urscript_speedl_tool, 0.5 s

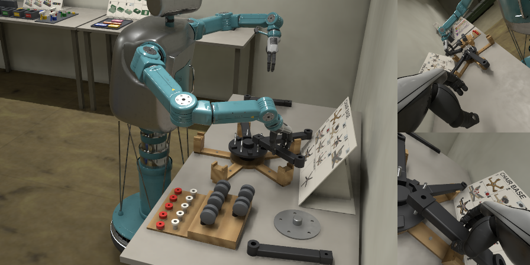R 317 820 1469, 0 100 0, 81 0 59, 28, tips 16 23 124, 24 66 126, 6 66 125. L 356 701 2075, 1 100 0, 5 0 100, 54, tips 16 -12 125, 24 -81 126, 6 -81 126. Base. Camera 941, 1 46 89, 100 -2 0

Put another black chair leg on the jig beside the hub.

speedl(in_tool([0.000, -0.002, 0.035, -0.01, -0.01, 0.00]), a=5) # right
rq_move(221) # right
set_thumb([0.000, 0.000, 0.000]) # right
set_index([0.000, 0.000, 0.000]) # right
set_middle([0.000, 0.000, 0.000]) # right
speedl(in_tool([0.000, 0.000, 0.000, 0.00, 0.00, 0.00]), a=5) # left
rq_move(110) # left
set_thumb([0.000, 0.000, 0.000]) # left
set_index([0.000, 0.000, 0.000]) # left
set_middle([0.000, 0.000, 0.000]) # left
set_base([0.000, 0.000, 0.000])
